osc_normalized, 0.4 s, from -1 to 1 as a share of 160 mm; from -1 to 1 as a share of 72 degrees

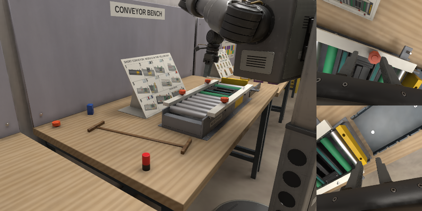R 410 -341 1047, 0 0 -100, 0 -100 0, 30. L 473 -77 977, 13 6 -99, 42 -91 0, 50. Base. Camera -358 888 1214, 76 -56 -33, -60 -80 1

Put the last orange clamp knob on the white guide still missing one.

[0.000, 0.000, 0.000, 0.000, 0.000, 0.000, 0.46, -0.050, 0.680, -0.059, 0.000, 0.000, 0.000, 0.08, 0.000, 0.000, 0.000]
